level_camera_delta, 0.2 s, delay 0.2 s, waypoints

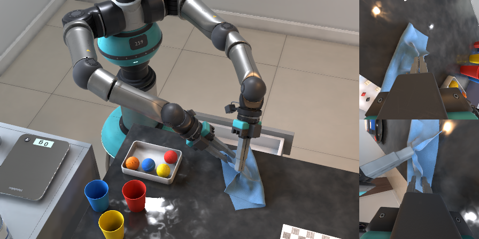R 110 1143 932, 72 69 -12, -70 71 -9, 16. L 137 1116 872, -17 82 -55, -74 -48 -48, 2. Camera 1923, -2 72 69, 100 3 0

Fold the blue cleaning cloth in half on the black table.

R450450500500500500506 L500500500500500499499
